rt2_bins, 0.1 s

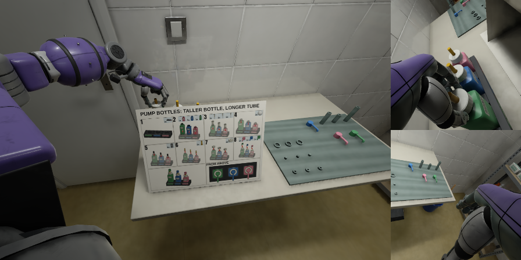R 438 -400 408, 0 0 -100, 100 0 0, 96, tips 15 -12 123, 21 106 124, 4 106 125, -13 107 122. L 455 497 177, 0 1 -100, -79 61 0, 35, tips 15 -21 124, 24 -72 126, 5 -71 125, -11 -43 56. Base. Head 37 46. Camera 132 49 559, 56 42 -71, 60 -80 0

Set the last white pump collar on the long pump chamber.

0 128 128 128 128 128 128 0 128 128 128 128 128 128 128 128 128 128 128 128 128 128 128 127 128 93 200 127 132 129 128 126 129 128 126 129 128 128 128 128 128 128 128 128
